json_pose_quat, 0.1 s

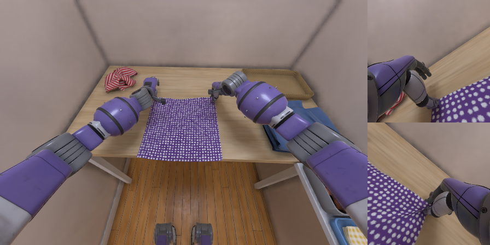R 654 -158 826, 6 1 -100, 100 7 6, 0, tips 14 42 125, 25 50 126, 5 54 126, -10 42 56. L 712 151 836, 50 0 -87, -87 0 -50, 60, tips 15 -9 124, 24 -84 126, 6 -84 125, -10 -40 66. Base. Head 0 54. Camera 154 0 1317, 58 0 -81, 0 -100 0
{"right": {"position": [0.654, -0.158, 0.826], "rotation": [0.019, 0.680, 0.732, 0.022], "gripper": 0.000, "thumb": [0.014, 0.042, 0.125], "index": [0.025, 0.050, 0.126], "middle": [0.005, 0.054, 0.126], "ring": [-0.010, 0.042, 0.056]}, "left": {"position": [0.712, 0.151, 0.836], "rotation": [0.183, -0.683, 0.683, -0.182], "gripper": 0.060, "thumb": [0.015, -0.009, 0.124], "index": [0.024, -0.084, 0.126], "middle": [0.006, -0.084, 0.125], "ring": [-0.010, -0.040, 0.066]}, "base": [0.000, 0.000, 0.000], "head": [0.001, 0.951]}

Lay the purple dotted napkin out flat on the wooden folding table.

{"right": {"position": [0.662, -0.158, 0.831], "rotation": [0.051, 0.678, 0.731, 0.058], "gripper": 0.049, "thumb": [0.015, 0.012, 0.125], "index": [0.025, 0.085, 0.127], "middle": [0.006, 0.080, 0.125], "ring": [-0.010, 0.038, 0.063]}, "left": {"thumb": [0.014, -0.009, 0.124]}}
